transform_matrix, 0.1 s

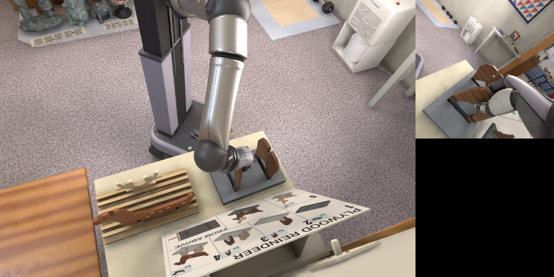R 382 -468 120, -7 6 -100, 65 76 0, 5, tips 12 29 105, 17 46 106, 4 47 106, -11 45 103. Base. Camera 427 -809 794, -19 48 -85, 91 42 4
matrix: -0.755 0.652 -0.068 0.382 0.649 0.758 0.061 -0.468 0.091 0.002 -0.996 0.120; gripper: 0.005; thumb: 0.012 0.029 0.105; index: 0.017 0.046 0.106; middle: 0.004 0.047 0.106; ring: -0.011 0.045 0.103
base: 0.000 0.000 0.000

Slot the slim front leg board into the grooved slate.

matrix: -0.760 0.645 -0.076 0.380 0.642 0.764 0.063 -0.468 0.099 -0.001 -0.995 0.118; gripper: 0.000; thumb: 0.012 0.040 0.102; index: 0.017 0.038 0.103; middle: 0.003 0.044 0.104; ring: -0.011 0.044 0.102
